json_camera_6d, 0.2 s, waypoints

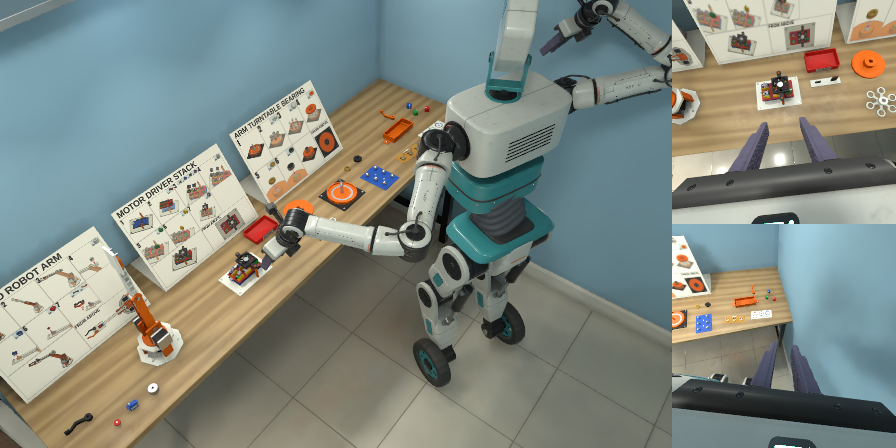R 682 -561 1766, -25 21 95, 87 -38 31, 25. L -186 102 1623, -33 40 86, 63 -58 51, 58. Base. Camera 1403, -4 -69 -72
{"right": {"position": [0.682, -0.561, 1.766], "rotation": [-0.428, -0.900, 0.086, 0.869, -0.384, 0.313], "gripper": 0.025}, "left": {"position": [-0.186, 0.102, 1.623], "rotation": [-0.701, -0.710, 0.067, 0.634, -0.578, 0.513], "gripper": 0.058}, "base": [0.000, 0.000, 0.000]}

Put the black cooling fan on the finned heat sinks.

{"done": true}
